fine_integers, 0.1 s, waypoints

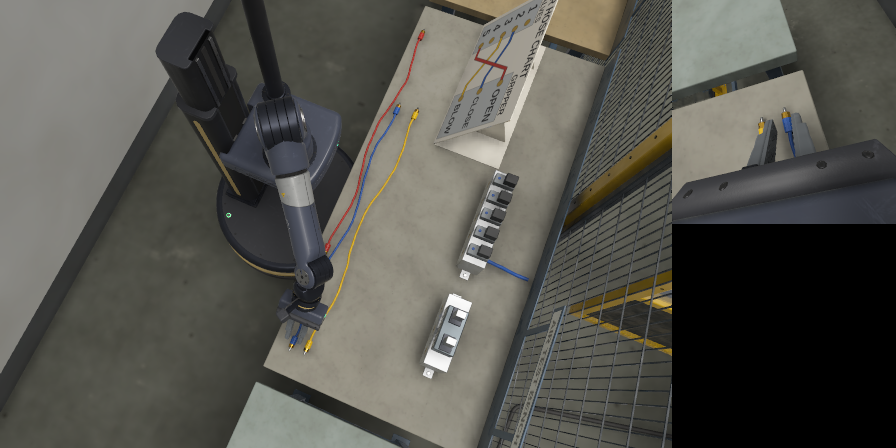R 328 -493 896, 1 -64 -77, -100 -2 1, 22. Base. Camera 502 -540 2292, -14 24 -96, 91 41 -3
32790,-49348,89570,18413,-18025,6524,2176,0,0,0

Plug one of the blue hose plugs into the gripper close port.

32725,-49671,87698,18416,-18023,6523,2176,3,25,-2
